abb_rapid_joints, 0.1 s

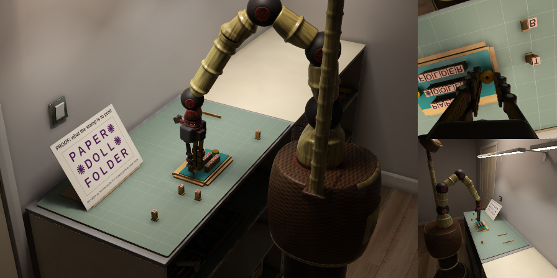R joints -17 6 42 103 0 29 -150, 468 135 985, -1 -1 -100, 21 98 -1, 24. Torso joints 332. Base. Camera -504 1770 2228, 42 -75 -51, -87 -49 0
MoveAbsJ [-17.2,6.1,41.5,103.1,-0.3,29.4,-150.2], vmax, fine, tool0;
g_MoveTo 23.5;
Set_torso [331.6];
Set_base [0.0,0.0,0.0];

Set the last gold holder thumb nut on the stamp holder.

MoveAbsJ [-16.7,6.8,41.5,102.5,-0.3,29.4,-150.6], vmax, fine, tool0;
g_MoveTo 17.7;
